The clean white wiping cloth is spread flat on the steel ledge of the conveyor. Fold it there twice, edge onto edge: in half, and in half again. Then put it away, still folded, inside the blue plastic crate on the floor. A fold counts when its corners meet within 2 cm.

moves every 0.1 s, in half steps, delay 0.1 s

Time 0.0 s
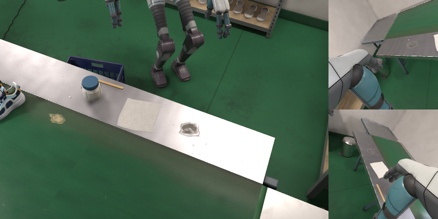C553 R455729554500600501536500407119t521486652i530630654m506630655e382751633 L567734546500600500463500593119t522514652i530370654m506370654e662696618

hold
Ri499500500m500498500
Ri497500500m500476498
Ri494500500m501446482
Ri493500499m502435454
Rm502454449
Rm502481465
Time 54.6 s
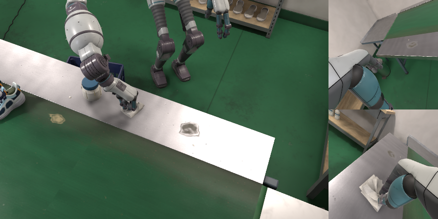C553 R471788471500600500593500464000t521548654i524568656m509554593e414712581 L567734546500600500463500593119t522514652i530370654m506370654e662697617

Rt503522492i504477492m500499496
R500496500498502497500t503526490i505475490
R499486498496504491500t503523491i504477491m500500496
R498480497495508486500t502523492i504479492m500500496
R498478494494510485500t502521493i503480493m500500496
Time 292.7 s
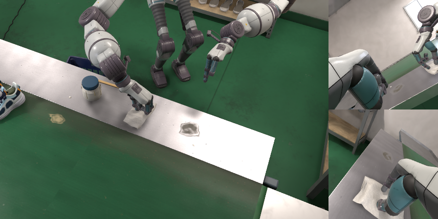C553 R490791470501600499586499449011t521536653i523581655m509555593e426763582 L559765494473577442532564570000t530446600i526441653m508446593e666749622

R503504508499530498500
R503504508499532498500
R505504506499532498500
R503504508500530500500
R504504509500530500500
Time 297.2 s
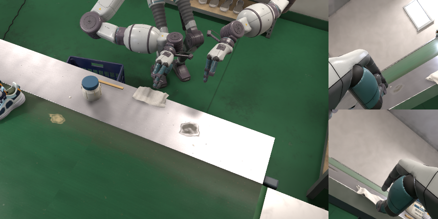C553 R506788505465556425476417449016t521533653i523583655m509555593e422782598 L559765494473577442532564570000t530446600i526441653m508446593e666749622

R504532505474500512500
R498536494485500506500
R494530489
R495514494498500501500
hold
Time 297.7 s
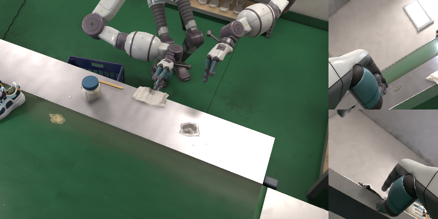C553 R506794504462544418482410461016t521533653i523583655m509555593e423785600 L559766494473577442532564570000t530446600i526441653m508446593e666749622

hold
hold
R497502492
R495502486
R495502484
R494500485
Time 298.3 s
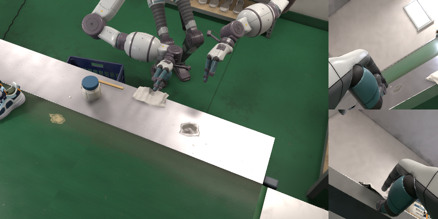C553 R505795503462544418482410460016t521533653i523583655m509555593e423785600 L559765494473577442532564570000t530446600i526441653m508446593e666749622

R496500491
R498500497
hold
hold
Rt500504500i501495500
R500498500t500505500i501494500
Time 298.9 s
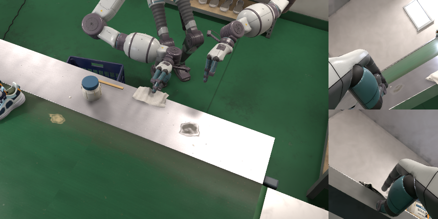C553 R504795501462544418482410460014t521534653i523582655m509555593e423785600 L559765494473577442532564570000t530446600i526441653m508446593e666749622

R500496500t500505500i501494500
R500494500t500505500i500494500
Rt500505500i500494500
R500496500t500505500i501494500
R500496500t500505500i501493500
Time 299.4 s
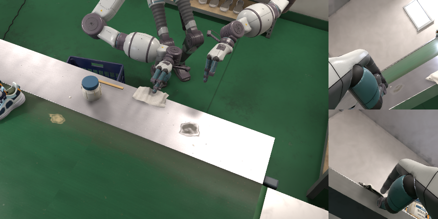C553 R504794501462544418482410460001t521542653i524572655m509555593e422784600 L559765494473577442532564570000t530446600i526441653m508446593e666749622

R500494500t500505500i501494500e496492495
Rt500505500i501493500
R500498500t500505500i501493499
Rt500505500
Rt500507499
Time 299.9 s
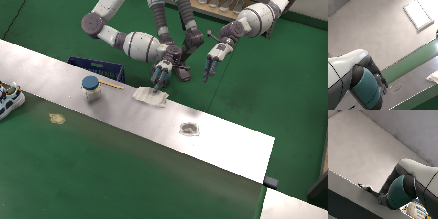C553 R504793501462544418482410460000t521547654i525566655m509555593e422783599 L559765494473577442532564570000t530446600i526441653m508446593e666749622

Rt500506498i500495498m500500499
Rt501510497i502489497m500500497
Rt502514495i503485495m500499496
Ri503485495m500500496
Rt501515495i502485495m500500496
Rm500500496
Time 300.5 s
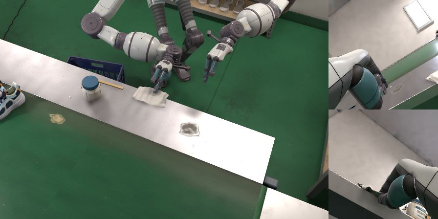C553 R504793501462544418482410460000t522548654i526565655m509554588e422783599 L559765494473577442532564570000t530446600i526441653m508446593e666749622

Rm500500496
Rm500500496
Rm500500496
Rm500500496
hold
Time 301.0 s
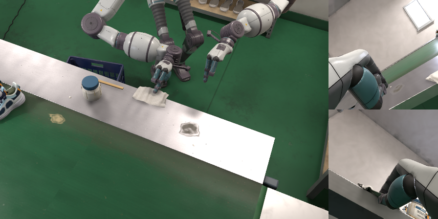C553 R504793501462544418482410460000t521547654i525565655m509555583e422783599 L559765494473577442532564570000t530446600i526441653m508446593e666749622

Rm500501498
Rm500501498
hold
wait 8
R501484502500498500500
R501468502502498499500
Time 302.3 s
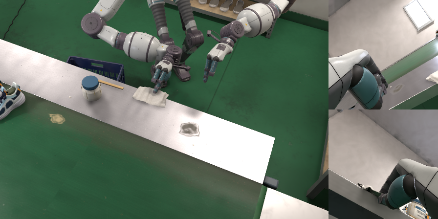C553 R504793501462544418482410460000t521547654i525565655m509556578e422783599 L559765494473577442532564570000t530446600i526441653m508446593e666749622

R498460494509500496500
R495458486517500492500
R490460480524500489500e488468484
R489464476529500485500
R487468472532500486500
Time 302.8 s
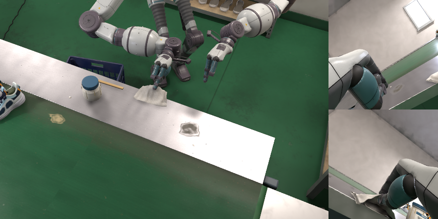C553 R503783498466557425476418448000t521547654i525565655m509556578e420777596 L559766494473577442532564570000t530446600i526441653m508446593e666749622

R487470470532498486500
R485474466531498484500
R482478466531500484500
R483484465532500486500
R482488463532500486500
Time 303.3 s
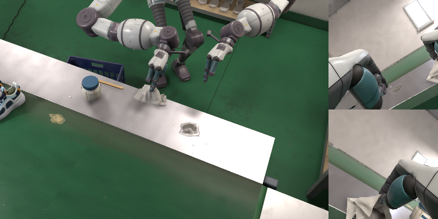C553 R499777489476581446467441426000t521547654i525565655m509556578e420771591 L559765494473577442532564570000t530446600i526441653m508446593e666749622

R481490462531500484500e507476480
R483492460531500484500
R480494457531500484500
R480500457531500484500
R479508456529500485500
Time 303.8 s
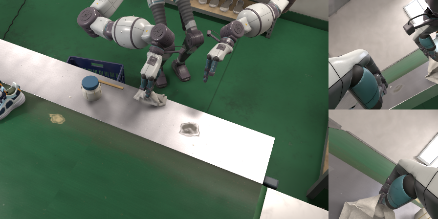C553 R495776481486595470461467414000t521547654i525565655m509556578e424767586 L559765494473577442532564570000t530446600i526441653m508446593e666749622

R480514457528500487500
R484518462522498489500
R484516469517500490500
R490510483
R496504495502500499500
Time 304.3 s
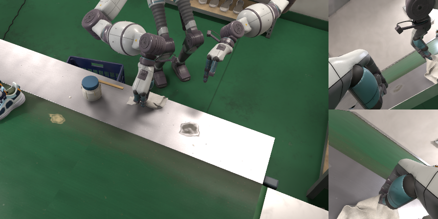C553 R491780470499600495459495409000t521547654i525565655m509556578e431766580 L559766494473577442532564570000t530446600i526441653m508446593e666749622

hold
hold
hold
hold
hold
hold
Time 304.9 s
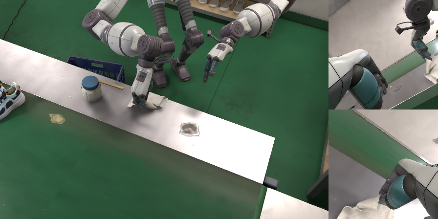C553 R491780470498600495459495409000t521547654i525565655m509556578e431766580 L559765494473577442532564570000t530446600i526441653m508446593e666749622

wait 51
R500500497509500496500 L475508504500512500500
R498500494517500492500 L449516506498524501500
R497502492520500493500 L434522502498528501500
R497502492521500492500 L428528501498528501500
R497502492520500490500 L427526500498524501500
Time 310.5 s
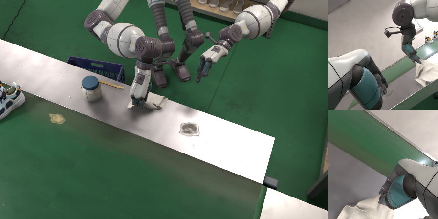C553 R490781470503600507459508409000t521548654i525565655m509556578e435764577 L547769495463576446542565563000t530446600i526441653m508446593e661744617

R495500494518500491500 L427528500498518501500
R498502494520500493500 L426528498498512501500
R498502494517500492500 L426532495500508500500
R499502496511500494500 L427534493e444530475
L427534493e442542479
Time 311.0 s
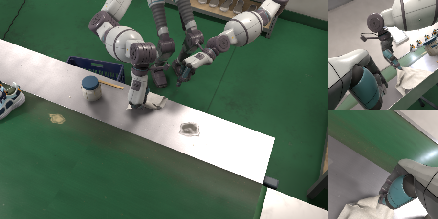C553 R490781469511596524460527412000t521548654i525565655m509556578e441762573 L527777494456575451550566556000t530446600i526441653m508446593e648747609

L427534493e438548481
L430534487e435544484
L433534478e430540483
R500500500 L438532471e431528482
L453528471e440518483
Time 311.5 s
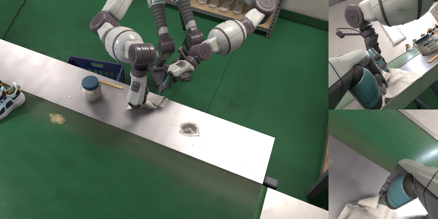C553 R490781469511596525460528412000t521548654i525565655m509556578e441762572 L509786491456575451550566556000t530446600i526441653m508446593e634756605

L467520473e453510488
L485510484e474506495
L496504495e492504499
hold
hold
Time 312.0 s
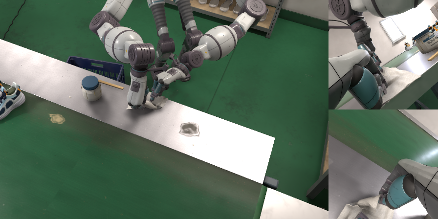C553 R490781469511596525460527412000t521548654i525565655m509556578e441762572 L502791485456575451550566556000t530446600i526441653m508446593e623757602

hold
hold
hold
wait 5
L499498488501500502500
L498498477
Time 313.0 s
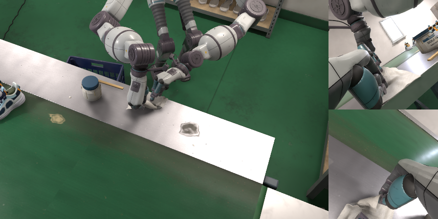C553 R490781469511596525460527412000t521548654i525565655m509556578e441762572 L502791485456575451550566556000t530446600i526441653m508446593e623758602

L494498472
L495496471
L497492472
L504492475
L506486478
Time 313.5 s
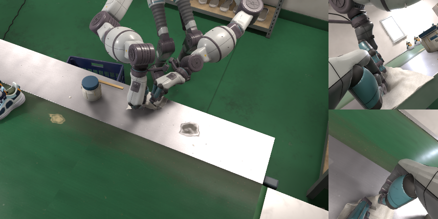C553 R490781469511596525460527412000t521548654i525565655m509556578e441762572 L501789477456575451550566556000t530446600i526441653m508446593e617750598

L510484480
L513486478
L513490478
L512492476
L512496476
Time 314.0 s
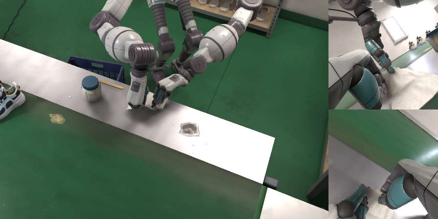C553 R490781469511596525460527412000t521548654i525565655m509556578e441762572 L504786470456575451550566556000t530446600i526441653m508446593e614742596

L511498474
L512502473
L510506473
L508506477
L505504486
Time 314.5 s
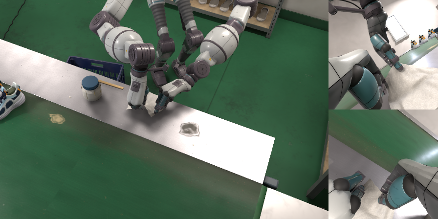C553 R490781469511596525460527412000t521548654i525565655m509556578e441762572 L507786464456575451550566556000t530446600i526441653m508446593e608737594

hold
L500498500
hold
hold
hold
hold
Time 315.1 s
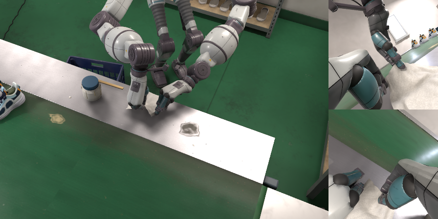C553 R490781469511596525460528412000t521548654i525565655m509556578e441762572 L507786463456575451550566556000t530446600i526441653m508446593e608736593

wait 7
L523486500
L547470502
L571458511
L579458525497498500500
L583460533497496500500
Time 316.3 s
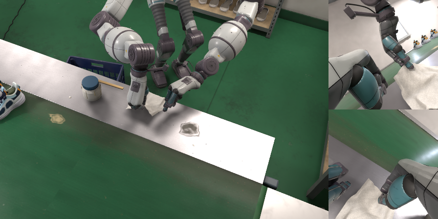C553 R490781469511596525460528412000t521548654i525565655m509556578e441762572 L518780465457575450550566556000t530446600i526441653m508446593e617732595

L581464537498494501500
L580464540498490501500
R500500503498500501500 L578468547498488501500
R502496509489502506500 L575470553497486502500
R505492514483504510500e473504518 L573474557495482504500e578576564
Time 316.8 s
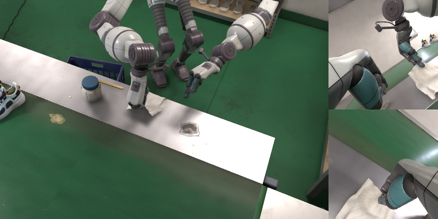C553 R490781469510597522459524412000t521548654i525565655m509556578e439763574 L542769478462573443543568559000t530446600i526441653m508446593e650742609

R506492518477506512500 L570480563496480505500e568584567
R506492518475506514500 L564484565496480505500e555584566
R508496521475506514500 L549492558495482504500
R508494521474506512500 L535494546497486502500
R508500521474506512500 L516500525498492501500
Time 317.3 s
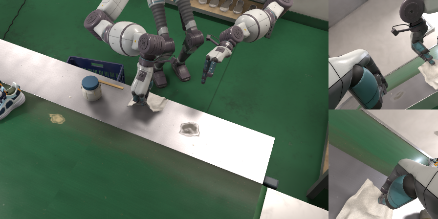C553 R492779474499600498453497412000t521547654i526565655m509556578e432765579 L558765493470570435530572563000t530446600i526441653m508446593e663761625

R508500521474508512500 L505502506
R510502520474508509500
R511504522474508509500
R510502523474510509500
R510502523473510510500
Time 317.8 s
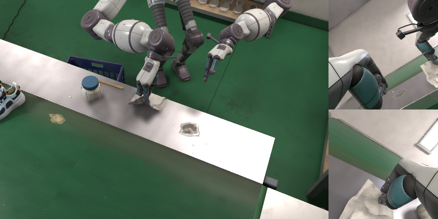C553 R494778479488596473448471420000t521547654i526565655m509556578e428769584 L559765494470569434529572563000t530446600i526441653m508446593e664763626

R510504523474506512500
R511506524474504512500e490508513
R511508524474504512500e491508512
R511510524474504512500e494512512
R514514525473502510500
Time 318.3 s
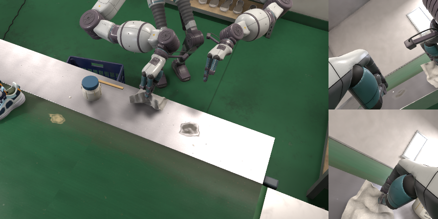C553 R496779484477584451449447433000t521547654i526565655m509556578e425772588 L559765494470569434529572563000t530446600i526441653m508446593e664763626

R514518525471502512500
R512520526472502513500
R512524526474500512500
R512526526474500512500
R511526524478500511500
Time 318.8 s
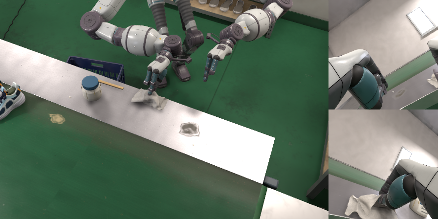C553 R499784491469566431455426450000t521547654i526564655m509556578e424778592 L559765494470569435529572563000t530446600i526441653m508446593e664763626

R508518514488500507500
hold
R499502498498502501500
hold
R500500500
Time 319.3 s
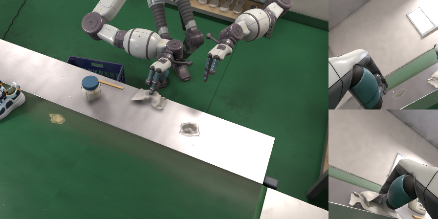C553 R500786493467560428457422455000t521547654i526564655m509556578e425780593 L559765494470569434529572563000t530446600i526441653m508446593e663763626

hold
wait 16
R503504508498500501500
R508506517497498502500e498498501
R508508521497498502500
R507508520494500502500
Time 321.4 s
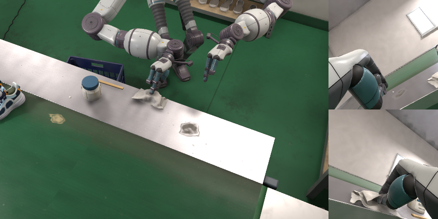C553 R501786495467559426459421455000t521547654i526564655m509556578e424779594 L559765494470569434529572563000t530446600i526441653m508446593e663763626

R509510518492500503500
R508508517492500503500
R503506510
R501504504498500501500
R500500500
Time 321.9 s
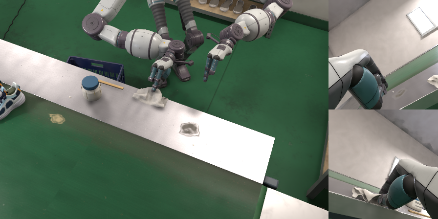C553 R503788499466555424460418459000t521547654i526564655m509556578e425781595 L559765494470569435529572563000t530446600i526441653m508446593e663763626

hold
hold
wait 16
R499498498502500499500
R497486490511502494500
R494470479520502490500
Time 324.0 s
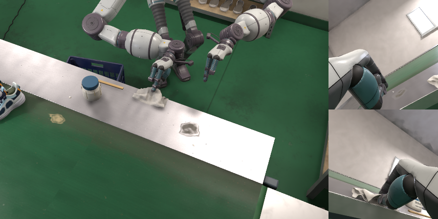C553 R503788498466556424460419458000t521547654i526564655m509556578e425781595 L559765494470569435529572563000t530446600i526441653m508446593e663763626

R492464473526500488500
R488466471529500485500e498472481
R485470471531500484500
R484472469532500486500
R487480470532498486500
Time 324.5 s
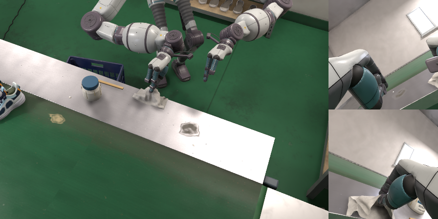C553 R499780491474579445450440438000t521547654i526564655m509556578e425775590 L559765494470569434529572563000t530446600i526441653m508446593e663763626

R487484470532498486500i502486495
R484488469532498486500
R485488466532496486500
R485492466532494486500e510478480
R486494468532494486500e512478479
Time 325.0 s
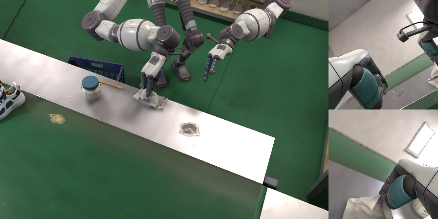C553 R497778484485594468446465423000t520547654i525565655m509556578e428772586 L559765494470569434529572563000t530446600i526441653m508446593e663763626

R486496468530494487500
R486498468530494487500
R483502468529494485500 L500500500
R483506468529494485500
R485510466531492484500
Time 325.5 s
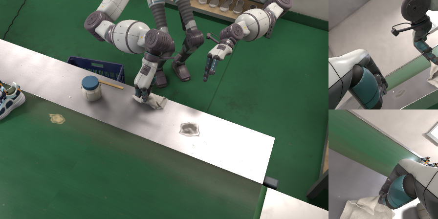C553 R493778475500600500449500414000t520548654i525565655m509556578e434766578 L559765494470569434529572563000t530446600i526441653m508446593e663763626

R486512468529492485500
R487516472525492486500
R489516476520494487500
R492508486511496492500
R498502497503498498500
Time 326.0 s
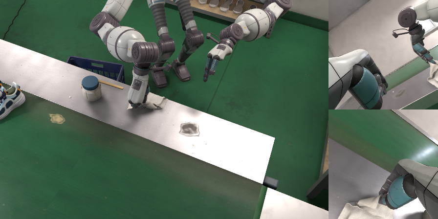C553 R490781469510597522455524414000t520548654i525565655m509556578e441764573 L559765494470569434529572563000t530446600i526441653m508446593e663763626

hold
hold
hold
hold
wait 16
L471510502503512498500
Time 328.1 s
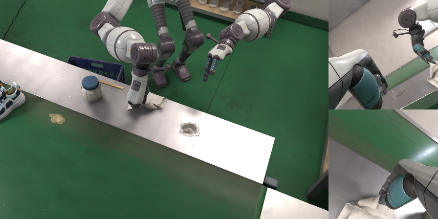C553 R490781469510597522456525414000t520548654i525565655m509556578e441763573 L559765494470569435529572563000t530446600i526441653m508446593e663763626

L442518503506526495500
L427522503506532495500
L423528501508530497500
L419532499508524497500
L418532497506518498500
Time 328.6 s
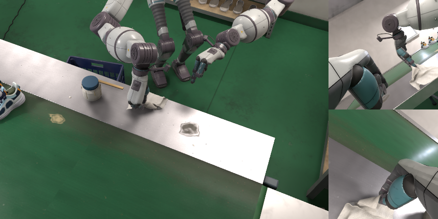C553 R490781469510597522456525414000t520548654i525565655m509556578e441763573 L541771495459574446545568558000t530446600i526441653m508446593e658747616

L418534494503510498500e444494462
L420536493502504499500e439524469
R500500500 L417540493e434544475
L420540490
L421538482
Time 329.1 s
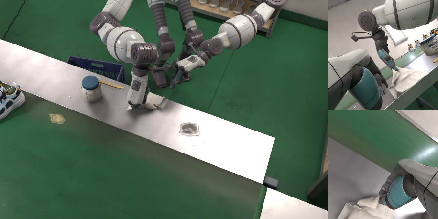C553 R490781469510597522456525414000t520548654i525565655m509556578e441763573 L521780494456575451550566557000t530446600i526441653m508446593e645750608

L425536474
L439530466
L457522460
L477514462
L489504468
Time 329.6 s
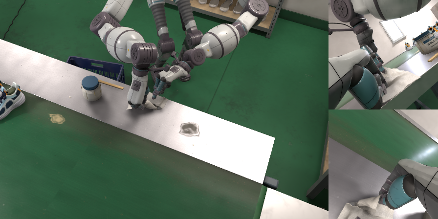C553 R490781469510597522456525414000t520548654i525565655m509556578e441763573 L502790485456575451550566557000t530446600i526441653m508446593e623756601

L495498471
L495496471
L498492471
L505488474
L512484476
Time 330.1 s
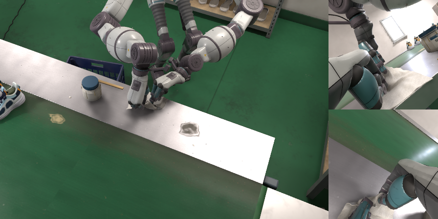C553 R490781469510597522456525414000t520548654i525565655m509556578e441763573 L501789477457575451550566556000t530446600i526441653m508446593e617750598

L513486478
L514488475
L514492475
L514496472
L512502473
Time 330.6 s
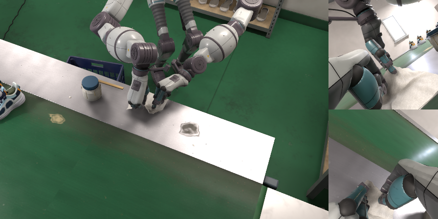C553 R490781469510597522456525414000t520548654i525565655m509556578e441763573 L505786470457575450550566556000t530446600i526441653m508446593e614741595

L511502472
L511506474
L506504485
hold
hold
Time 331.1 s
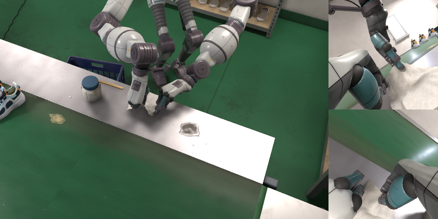C553 R490781469510597522456525414000t520548654i525565655m509556578e441763573 L507787464457575450550566556000t530446600i526441653m508446593e609737594

hold
hold
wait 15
L500498503
L505494516
L509490531500502500500
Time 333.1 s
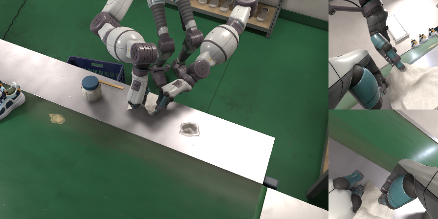C553 R490782469510597522456525414000t520548654i525565655m509556578e441763573 L507786466457575450550566556000t530446600i526441653m508446593e612738594

L510496540503510498500
L506508541508516494500
L502522529508514494500
L500530517505510496500
L500522507
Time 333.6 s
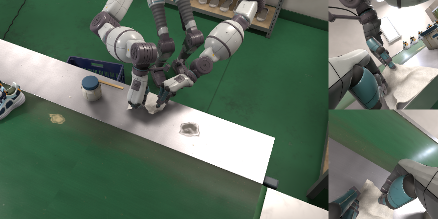C553 R490781469510597522456525414000t520548654i525565655m509556578e441763573 L509789474455578457557562553000t530446600i526441653m508446593e617731594

L501508502
L498500501502500499500
hold
hold
L500502500
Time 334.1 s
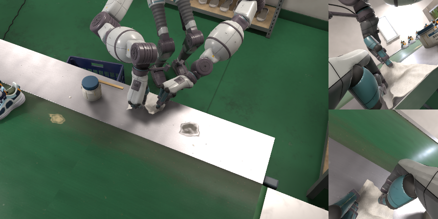C553 R490781469510597522456525414000t520548654i525565655m509556578e441763573 L509790475455579458558561554000t530446600i526441653m508446593e616730594

L500506500
L500508500
L500508500
L500508500
L500508500e501512502
